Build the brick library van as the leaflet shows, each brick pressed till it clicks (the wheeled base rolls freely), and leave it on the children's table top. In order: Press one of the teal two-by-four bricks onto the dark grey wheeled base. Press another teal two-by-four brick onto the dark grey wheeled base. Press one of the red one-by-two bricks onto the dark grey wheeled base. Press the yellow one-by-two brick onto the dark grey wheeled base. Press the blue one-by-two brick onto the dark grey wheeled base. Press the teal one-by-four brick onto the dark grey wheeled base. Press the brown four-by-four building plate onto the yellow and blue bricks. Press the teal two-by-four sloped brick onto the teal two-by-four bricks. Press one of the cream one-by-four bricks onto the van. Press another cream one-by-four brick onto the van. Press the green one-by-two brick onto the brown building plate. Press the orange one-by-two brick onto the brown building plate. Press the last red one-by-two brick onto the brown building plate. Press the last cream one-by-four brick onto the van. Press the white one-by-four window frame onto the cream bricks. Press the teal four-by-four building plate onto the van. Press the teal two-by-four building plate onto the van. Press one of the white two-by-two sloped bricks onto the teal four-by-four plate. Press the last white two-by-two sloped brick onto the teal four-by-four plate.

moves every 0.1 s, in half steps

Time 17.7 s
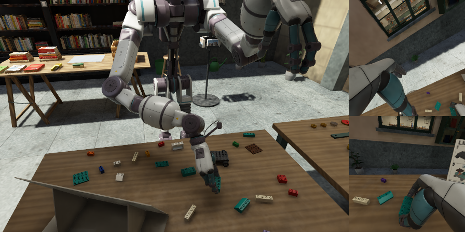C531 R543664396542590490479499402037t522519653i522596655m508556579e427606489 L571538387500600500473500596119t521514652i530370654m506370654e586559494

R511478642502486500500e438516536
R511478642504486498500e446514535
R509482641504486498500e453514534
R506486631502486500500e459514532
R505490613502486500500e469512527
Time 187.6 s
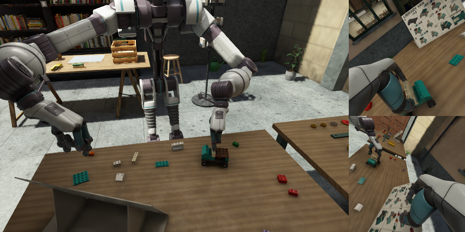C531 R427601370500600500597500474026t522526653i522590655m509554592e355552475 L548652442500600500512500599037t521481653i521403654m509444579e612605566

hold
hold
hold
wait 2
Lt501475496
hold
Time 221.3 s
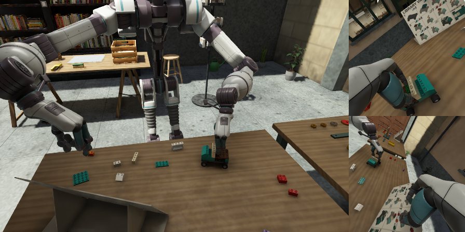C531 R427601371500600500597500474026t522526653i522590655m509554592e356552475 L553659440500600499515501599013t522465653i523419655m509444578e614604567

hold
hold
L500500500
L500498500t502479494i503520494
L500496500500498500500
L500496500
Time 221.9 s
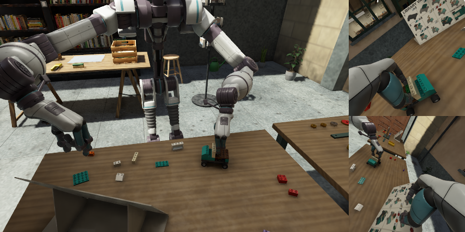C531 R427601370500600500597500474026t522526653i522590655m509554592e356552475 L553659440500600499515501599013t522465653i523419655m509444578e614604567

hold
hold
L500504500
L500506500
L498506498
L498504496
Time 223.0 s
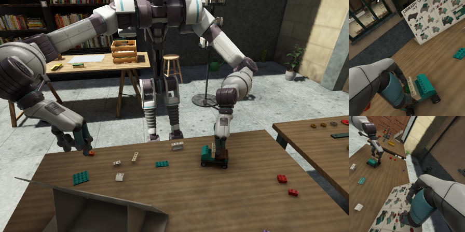C531 R427601371500600500597500474026t522526653i522590655m509554592e356552475 L553660440500600499514501599013t522465653i523419655m509444578e613604566

hold
hold
hold
hold
L500506500
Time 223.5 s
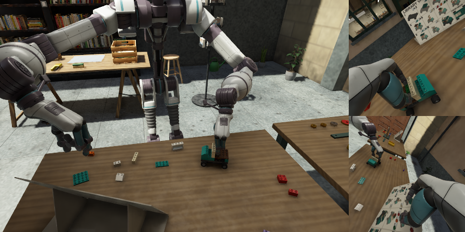C531 R427601371500600500597500474026t522526653i522590655m509554592e356552475 L553660440500600499514501599013t522465653i523419655m509444578e613605567

L500510500
L500514500
L500514500
L502516500
L502518500
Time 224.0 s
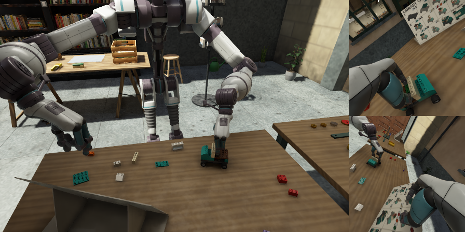C531 R426601371500600500597500474026t522526653i522590655m509554592e356552475 L553660440500600499514501599013t521465653i523419655m509444578e613605567

hold
L502518500500500500500
hold
hold
hold
L502520500
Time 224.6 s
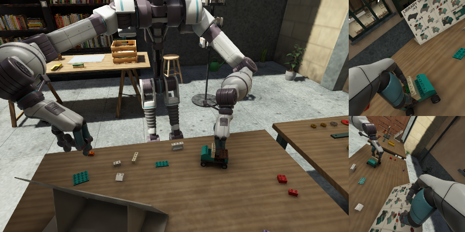C531 R426601371500600500597500474026t522526653i522590655m509554592e356552475 L553660440499600499514501599013t522465653i523419655m509444578e613605567

hold
L502522500
hold
hold
hold
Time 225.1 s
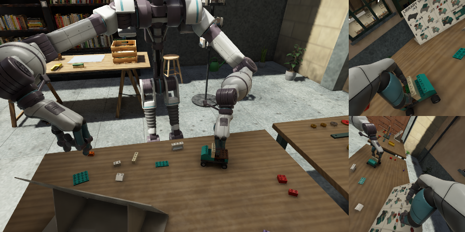C531 R426601371500600500597500474026t522526653i522590655m509554592e356552475 L553660440499600499514501599013t522465653i523419655m509444578e613605566

hold
hold
hold
L502516500
L502508500
L500500500
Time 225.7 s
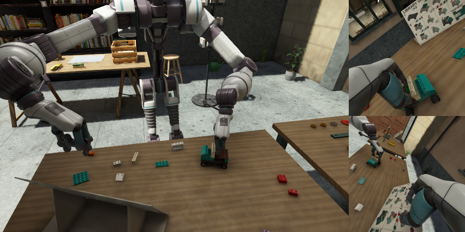C531 R426602371500600500597500474026t522526653i522590655m509554592e356552475 L553660440500600499514501599013t522465653i523419655m509444578e613605567

L500494500t501484496i502516496
Lt501495499i501505499
Lt500501500i500500499
Li500499500
hold
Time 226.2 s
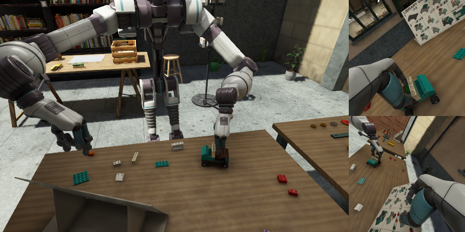C531 R427601371500600500597500474026t522526653i522590655m509554592e355552475 L553659440500600499514501599016t521467653i523417655m509444578e613605567

Lt500501500i500499500
Lt500503500i500498500
Lt500504500i499497500
L500502502t500503500
Lt500501500i500499500m500501506
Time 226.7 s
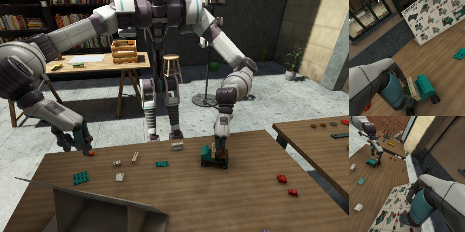C531 R427601370500600500597500474026t522526653i522590655m509554592e355552475 L553659440500600499514501599021t521471653i522414655m509444579e613605567

Lm500500507
L500500500m500500507
L500498500m499500507
L500494500m500500503
L500494502m500500503
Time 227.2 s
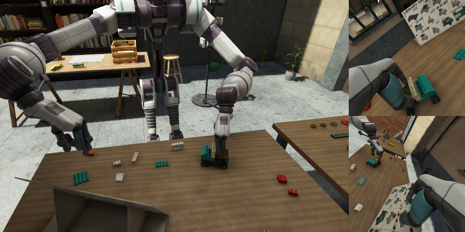C531 R427601370500600500597500474026t522526653i522590655m509554592e355552475 L553658440500600499514501599021t521471653i523414655m509445589e613604567

Lm500500503
hold
Lt500498500i500502500m500500503
Lt500495500i500505500
Li500505500
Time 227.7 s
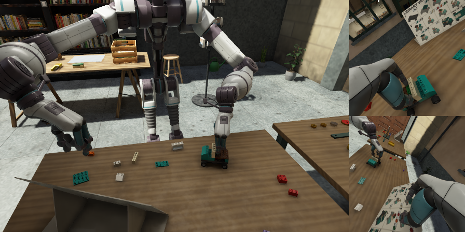C531 R427601370500600500597500474026t522526653i522590655m509554592e355552475 L553658440500600499514501599016t521468653i523417655m509445593e613604567

Lt500496500i500505500
Lt500501500i500502500
Lt501496499i501507498m500500499
Lm500500497
L500506500t500494499i501507498m500500496
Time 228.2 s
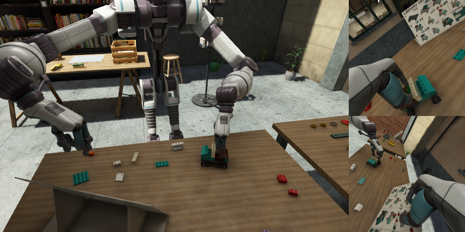C531 R427601370500600500597500474026t522526653i522590655m509554592e356552475 L553658440500600499514501599011t522465653i523421654m509445591e613604567

L500512500i501505499
L500516502
L500518502
hold
Lt501495499
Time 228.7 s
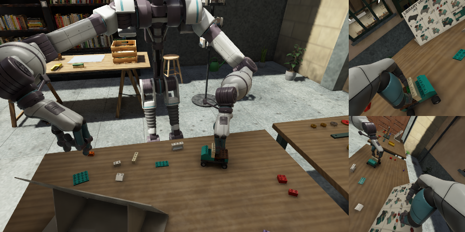C531 R426601371500600500597500474026t522526653i522590655m509554592e356552475 L553659440500600498514502599011t521465653i524421654m509445589e613605567

hold
hold
hold
L502510500t500496499i500503499m500500499
L504504500t500499500i500501500m500500499
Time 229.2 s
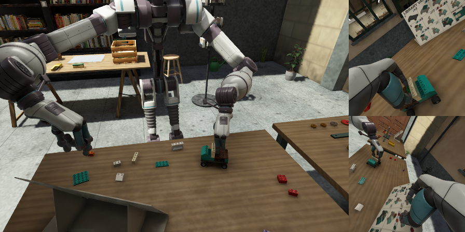C531 R426601371500600500597500474026t522526653i522590655m509554592e356552475 L553659440500600498514502599011t521465653i523421654m509445589e613605567

L504504500t500501500i500499500m500500501
L504502500m500500501
Lt500501500i500499500
L500498500i500501500
L498480500t500502500i500499500e509488495
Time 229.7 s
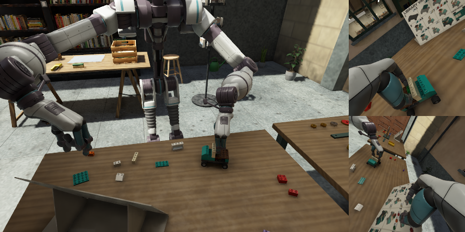C531 R427601371500600500597500474026t522526653i522590655m509554592e355552475 L553658440500600499514501599013t521466653i523419654m509445589e613604567

L492462499500502500500t500506500i499494500
L458452500500512500500t500509500i498490500m500500502
L415458504502524500500i499491500
L377472509502532500500m500500502
L364488514500536500500i500498500m500500502
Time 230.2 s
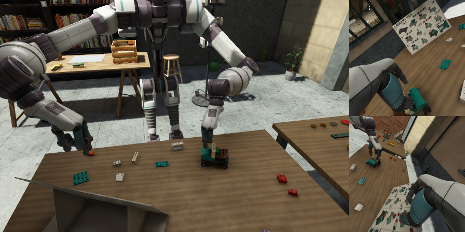C531 R427601371500600500597500474026t522526653i522590655m509554592e356552475 L535649441500600499530501595027t521475653i522409654m509445591e612603560

L358498515500538500500
L362498511500538500500
L363496509502538502500e450510435
L360498511502538502500e446508433
L356498511502538500500e438508432
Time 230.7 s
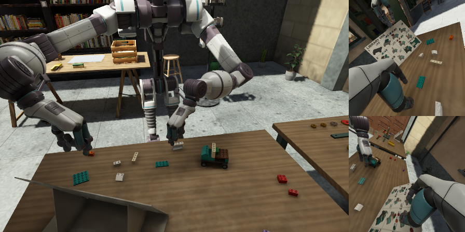C531 R427601370500600500597500474026t522526653i522590655m509554592e355552475 L500648444500600499560501580028t521475653i522409654m509445592e599607545

L352500512500538500500e428510431
L352500512500538502500
L356506515502538502500
L356504513502538502500
L357502509500538500500
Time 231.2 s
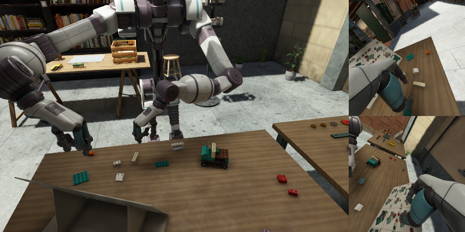C531 R427601370500600500597500474026t522526653i522590655m509554592e356552475 L463648447500600500583500556028t521475653i522409654m509445592e579609528

L355502509500538500500
L353500508500538500500
L354498511500536502500
L356498511500536502500
L360498513500538502500e386476447
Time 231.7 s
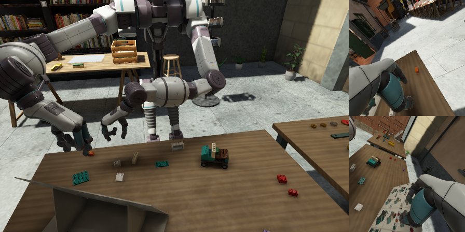C531 R427601370500600500597500474026t522526653i522590655m509554592e356552475 L426649449500600500597500526028t521475653i522409654m509445592e552606512

L358496515500538502500e394442430
L356502513500538502500e397408416
L361514505498536500500e386406427
L387552502500528500500e384458471
L417586504500520502500e399508511
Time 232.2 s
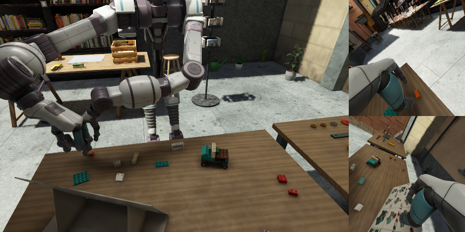C531 R427601370500600500597500474026t522526653i522590655m509554592e356552475 L396652451501600500600499498028t521475653i522409654m509445592e523589496

L461588506e441530525
L490558503e478524518
L508530499
L506514501
hold
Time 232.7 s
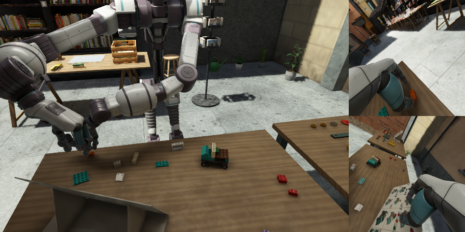C531 R427601370500600500597500474026t522526653i522590655m509554592e356552475 L391665452500600500600500494028t521475653i522409654m509445592e515594500

hold
hold
hold
hold
L506510499
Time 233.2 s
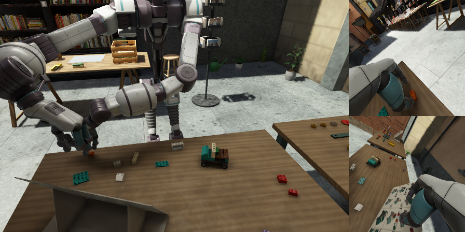C531 R427601370500600500597500474026t522526653i522590655m509554592e355552475 L391665452500600499600500494028t521475653i522409654m509445592e515594500

L508520497
L510532497502502500500
L506534499
L504532498
L502526500
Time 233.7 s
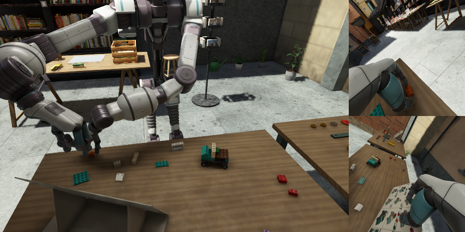C531 R427601370500600500597500474026t522526653i522590655m509554592e355552475 L393672452500600500600500493028t521475653i522409654m509445592e514597502

hold
L500506500
hold
Lt501499500i500501500
Lt500495500i500504500
Lt500492500i500508500
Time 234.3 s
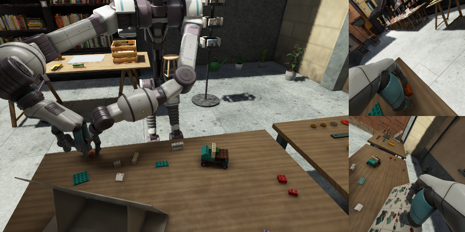C531 R427601370500600500597500474026t522526653i522590655m509554592e355552475 L393674452500600500600500493026t521474653i522410654m509445592e513597502

Lt500490500i501510500
Lt500499500i500502500
Lt501489497i502512497m500500498
Lt502477493i504523493m500501496
Lt503468490i505530489
